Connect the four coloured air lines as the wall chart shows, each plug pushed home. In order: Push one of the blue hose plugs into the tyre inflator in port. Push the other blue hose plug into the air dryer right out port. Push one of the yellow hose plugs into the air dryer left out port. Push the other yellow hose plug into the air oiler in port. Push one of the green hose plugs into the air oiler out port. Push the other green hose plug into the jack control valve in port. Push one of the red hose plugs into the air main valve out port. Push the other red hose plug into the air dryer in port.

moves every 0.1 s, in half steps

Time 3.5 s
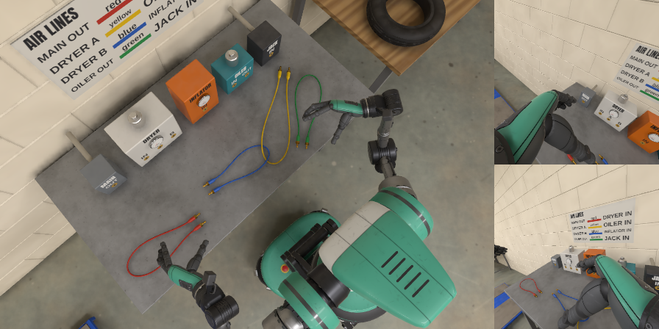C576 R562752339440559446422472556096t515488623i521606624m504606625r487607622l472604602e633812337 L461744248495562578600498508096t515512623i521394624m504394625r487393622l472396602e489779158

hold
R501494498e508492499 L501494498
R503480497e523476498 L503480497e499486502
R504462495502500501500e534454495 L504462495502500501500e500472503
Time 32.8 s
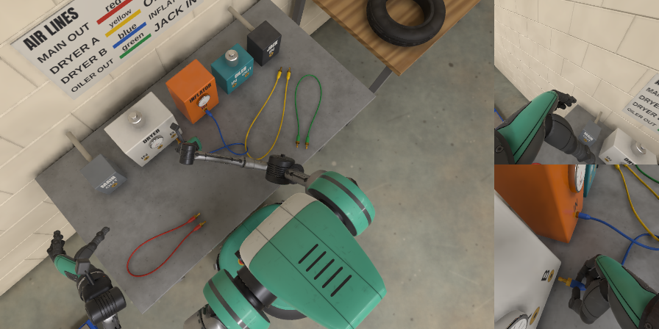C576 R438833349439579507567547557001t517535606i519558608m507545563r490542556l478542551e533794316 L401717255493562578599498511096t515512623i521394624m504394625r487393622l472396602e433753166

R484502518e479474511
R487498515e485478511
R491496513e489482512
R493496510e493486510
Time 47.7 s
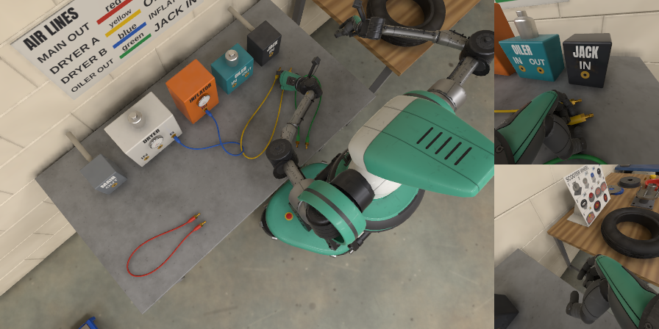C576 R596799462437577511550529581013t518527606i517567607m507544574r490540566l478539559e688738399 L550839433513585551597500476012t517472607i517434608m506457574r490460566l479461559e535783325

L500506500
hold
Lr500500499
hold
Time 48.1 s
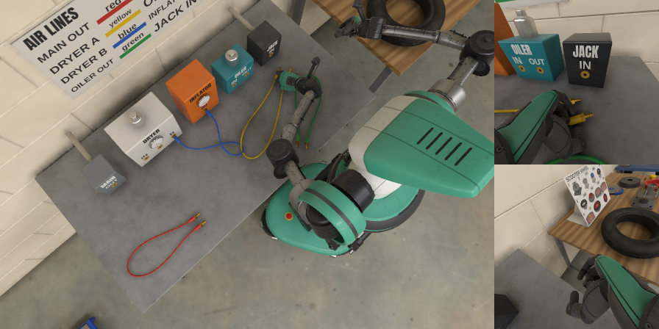C576 R596799462437577511550529582013t518527606i517567607m507544574r490540566l478539559e688738399 L550839433513585551597500476012t517472607i517434608m506457574r490460566l479461559e535783325

hold
Lm500499501
Lt500497500i500503500
L497504500t501495500i501505500
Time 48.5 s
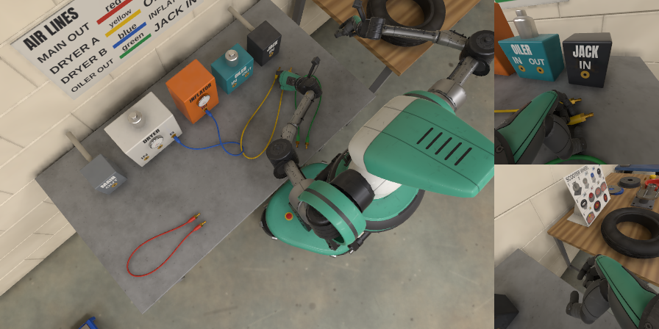C576 R596799462437577511550529581013t518527606i517567607m507544574r490540566l478539559e688738399 L550839433513585551597500476011t517472607i517434608m506456574r490460566l479461559e535783325

L493502502m500500501
Li500505500r500500501
Li500505500r500500501
Lt500499500i501505500
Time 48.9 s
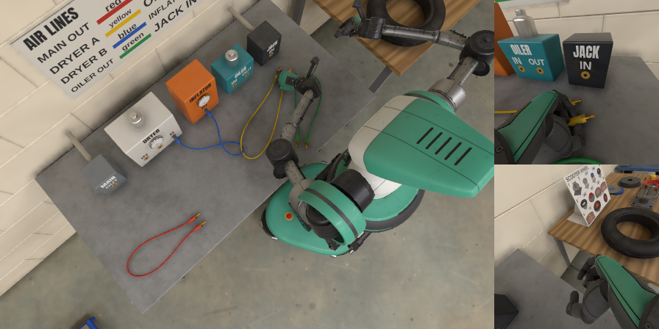C576 R596799462437577511550529581013t518527606i517567607m507544574r490540566l478539559e688738399 L549839433513585551597500476004t518467607i518439608m506457574r490460566l479461559e535783325

Lt500501499i500501499
Lt501492496i502510495m500500499r500500499l500500499
Lt502482490i503517489m500500497r500500497l500500497
Lt503476486i505522485
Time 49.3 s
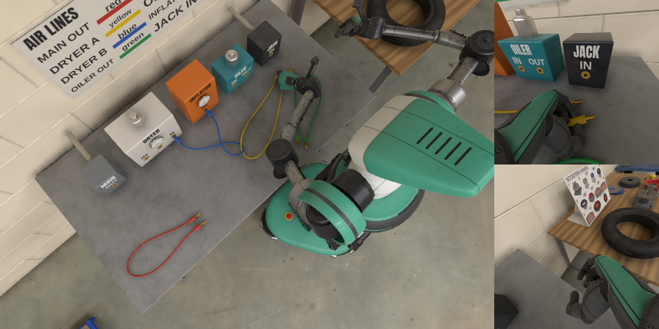C576 R596799462437577511550529581013t518527606i517567607m507544574r490540566l478539559e688738399 L549839433513585551597500476002t518467606i519442607m506457572r490460565l479461558e535783325

L500500500m500500497r500500497
Lt503477485i504521486m500500497r500500497l501499498
Lt503477485m500500497l501499498
Lt503477485m500500497r500500497l501499498
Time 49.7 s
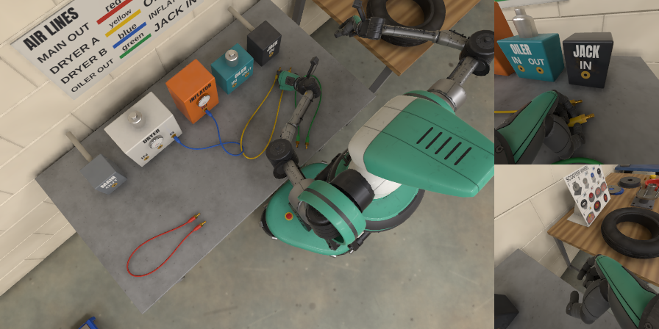C576 R596799463437577511550529581013t518527606i517567607m507544574r490540566l478539559e688738399 L549840433513585551597500476001t518466606i519443607m506457569r490460561l479460555e535783325

Lm500500497r500500497l500500498
L500496500
L497480497t503477485i505522485m500500497r500499498l500500498
L491458492
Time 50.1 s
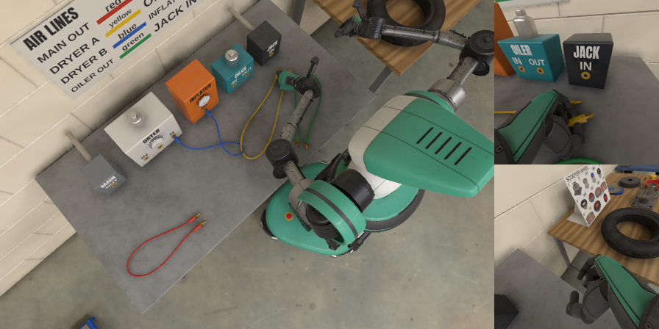C576 R596799463437577511550529581013t518527606i517567607m507544574r490540566l478539559e688738399 L549838433513585551597500476001t518465606i518442607m507456565r491460558l479460553e534783324

L477436481500498500500e452484487
L461422466500496500500t503477484m500499499r499499499l500499499e433472481
L445420451499492499500e423470468
L432426438498488496500e422476457
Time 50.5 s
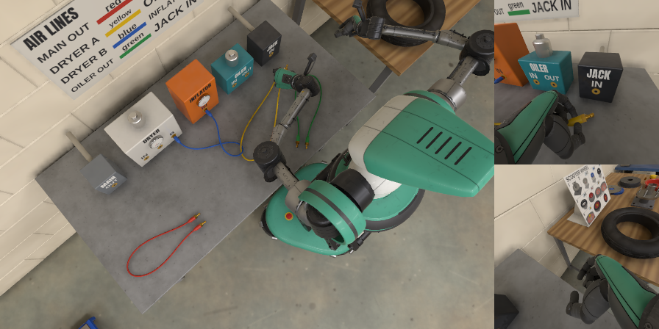C576 R596799463437577511550529582013t518527606i517567607m507544574r490540566l478539559e689738399 L542823426511585552598500478001t518465606i518442607m506456563r490459557l478459552e522779320

L422444429498482496500m500499499r500499499l500499499e426488447
L414460422496478496500e433494440
L410474418496476496500e441496434
L408482416497474494500e446496429
